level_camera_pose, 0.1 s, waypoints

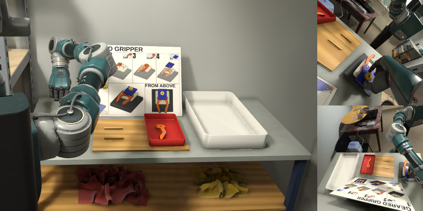R -314 571 1240, 0 100 0, 20 0 -98, 17, tips 16 24 124, 15 70 126, 6 44 74, -10 40 66, -21 39 59. Base. Camera 656, 3 41 91, 100 -7 0
R421643560500600500520500402017t500500500i500500500m500500500r500500500l500500500 B500500500

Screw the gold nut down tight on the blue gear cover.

R421643560500600501520501402013t500504500i500494500r500500499
